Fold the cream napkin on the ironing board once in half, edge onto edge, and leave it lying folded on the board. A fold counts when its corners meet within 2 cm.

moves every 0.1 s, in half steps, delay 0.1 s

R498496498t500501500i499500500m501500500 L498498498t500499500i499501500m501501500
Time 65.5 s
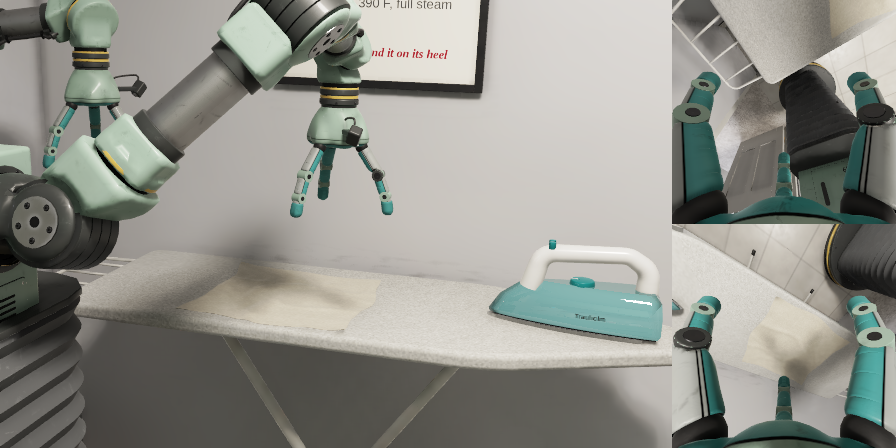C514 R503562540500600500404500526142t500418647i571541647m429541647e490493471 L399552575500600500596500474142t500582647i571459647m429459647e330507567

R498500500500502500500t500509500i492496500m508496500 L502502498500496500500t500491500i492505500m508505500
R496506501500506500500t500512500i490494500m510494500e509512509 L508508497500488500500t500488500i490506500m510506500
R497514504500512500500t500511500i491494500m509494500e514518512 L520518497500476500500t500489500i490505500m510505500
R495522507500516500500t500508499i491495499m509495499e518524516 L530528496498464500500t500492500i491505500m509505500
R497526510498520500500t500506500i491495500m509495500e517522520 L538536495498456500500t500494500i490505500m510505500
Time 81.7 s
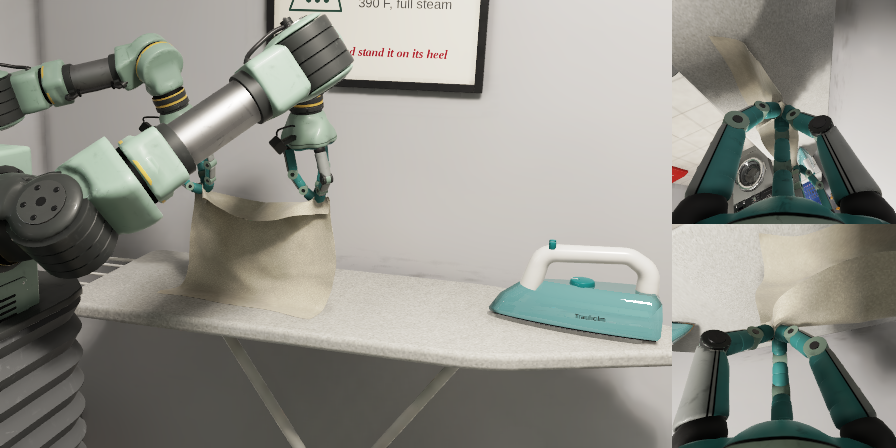C514 R494567579511598518453489587009t500478643i505493646m495496647e492505497 L444567596533592522500476597000t500504649i511494648m497495649e357529569

R516566564515500492500 L518568564515498488500
R518566564515500490500 L516568564515498490500
R516562560515500492500 L516564560513498490500
R513556555513500492500 L513558553513500490500
R509542541511500494500 L511544539511500492500
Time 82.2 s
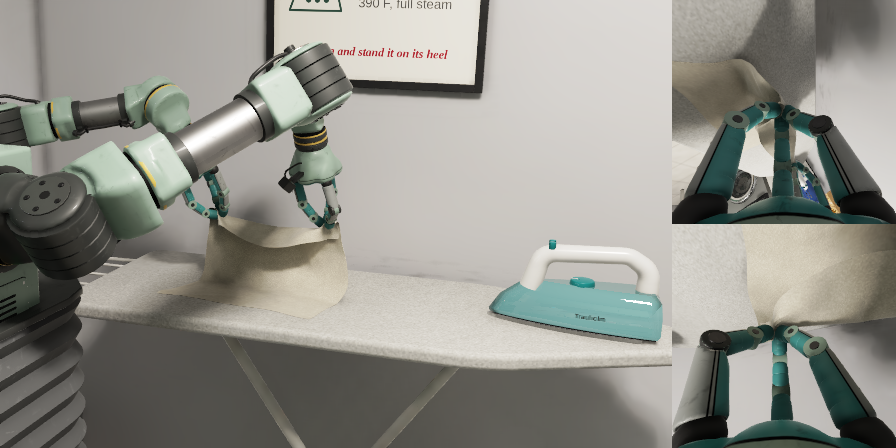C514 R499582594516595528452483586009t500478643i505493646m495496647e492514506 L448582611539586531497467594000t500504649i511494648m497495649e358542572

R508528527 L506530528507500493500
R502514514 L502514514
hold
R496498499502500498500
hold
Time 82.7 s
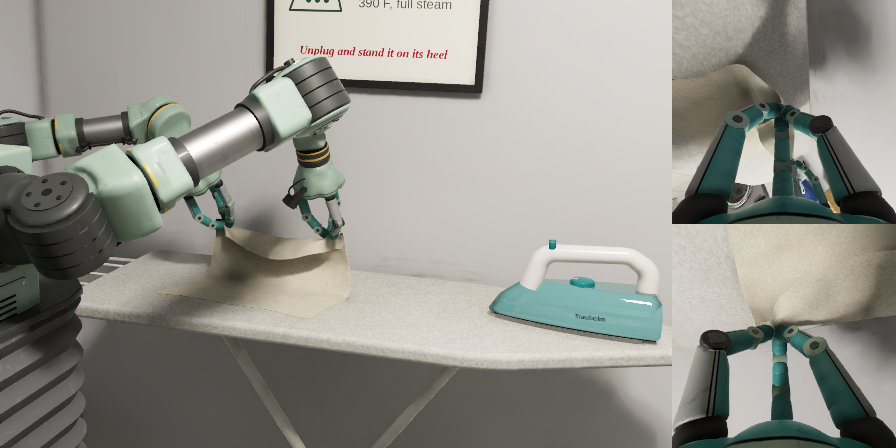C514 R500587599518593532452480585009t500478643i505493646m495496647e492519510 L450588616542584535496464593000t500504649i511494648m497495649e358548572

hold
hold
hold
R494500485497502504500e506512501 L491500491497502506500
R488504469493504509500 L484504482493504511500
R481512446486508514500 L474510469486508520500
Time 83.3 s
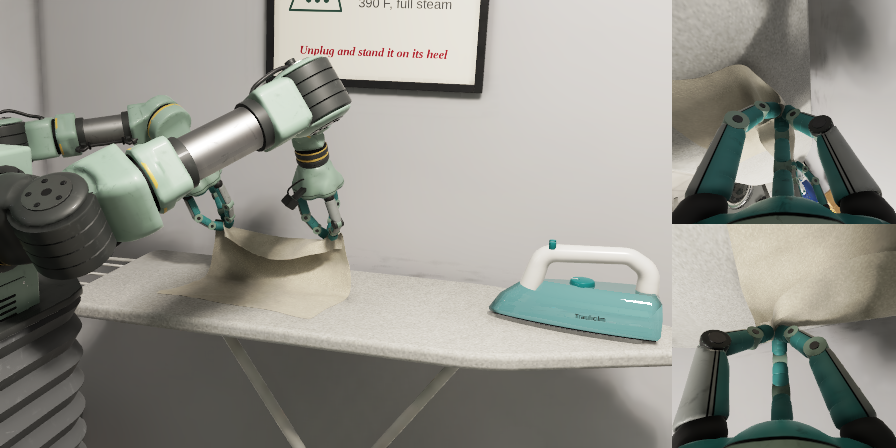C514 R500588598518593531452480586009t500478643i505493646m495496647e492519510 L449588616541585534497464593000t500504649i511494648m497495649e359548572

R475518431482510518500 L466516458481510527500
R472524423479510521500 L465522450478512529500
R470530421479510523500 L464528444476512531500
R470538423479508521500 L466536438476508529500
R470544425478504519500 L467542436475506527500
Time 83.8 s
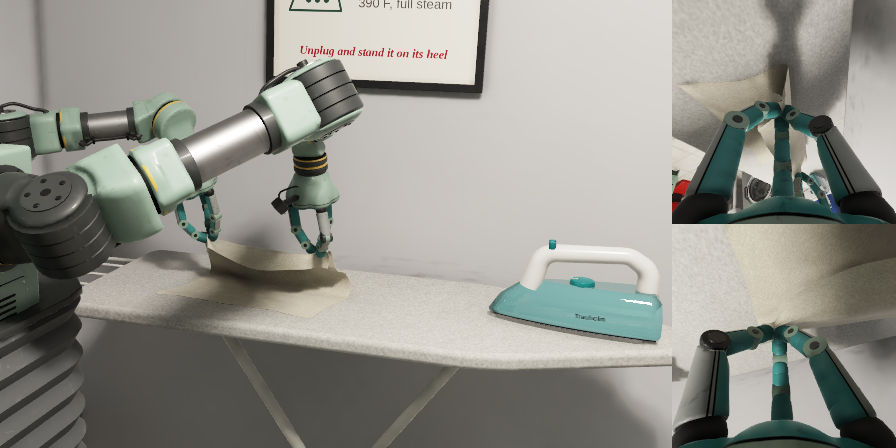C514 R494593583506598518461486591009t500478643i505493647m495496647e496519504 L443593606525595518510479597000t500504649i511494648m497495649e361545571

R471548429478502517500e517528490 L469548433475502523500e521524493
R473552435478500515500e517534494 L471552435477502523500
R475554445483500512500e516534496 L474554443480500519500
R480552456489498509500 L480552454488500514500
R486548472 L484548472493500507500
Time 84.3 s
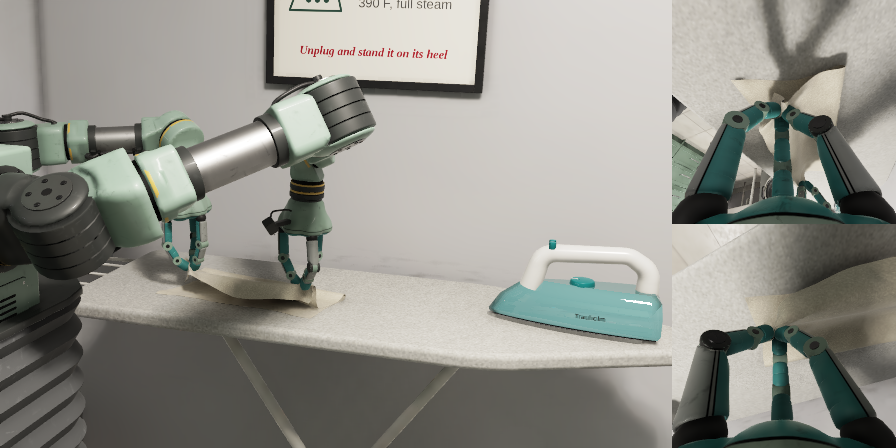C514 R489605569495600503463495593008t500478643i505493647m495496647e500524500 L437605593509600502514497599000t500504648i511494648m497495649e364548569

R492540487496500503500 L491540489
R498530498e493510521 L496526501
R501520504e489502524 L499516504
L498506502500500500500
hold
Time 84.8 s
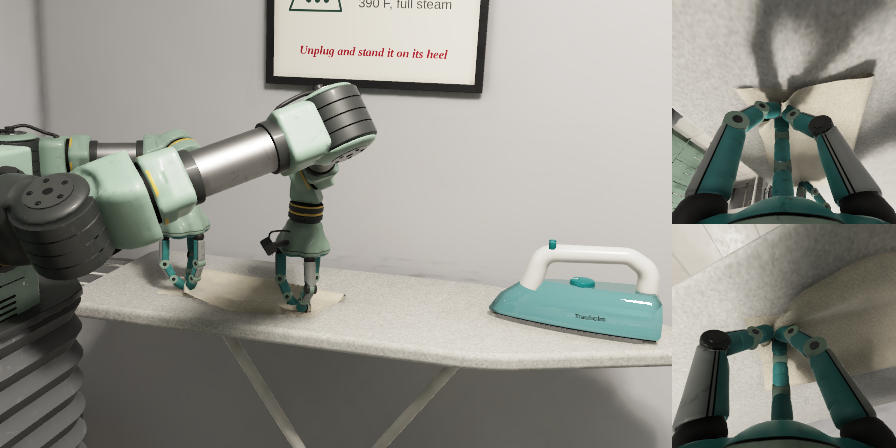C514 R488613568493600501463496593008t500478643i505493647m495496647e501527501 L436612591507600499514500599000t500504648i511494648m497495649e364553570

hold
L498498498
R498498498
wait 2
R498490498 L496490497
R497482496 L496482497
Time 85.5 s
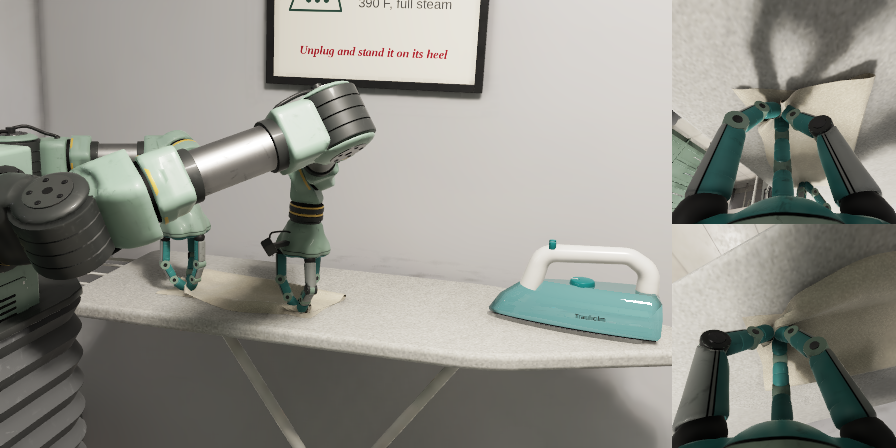C514 R488613568493600501463496593008t500478643i505493647m495496647e500526502 L436612591507600499514500599000t500504648i511494648m497495649e365553569

R497470496 L495470495
R495462495 L495462495
R495464495 L495464495
R495472495 L495472495
R497482496 L496484497
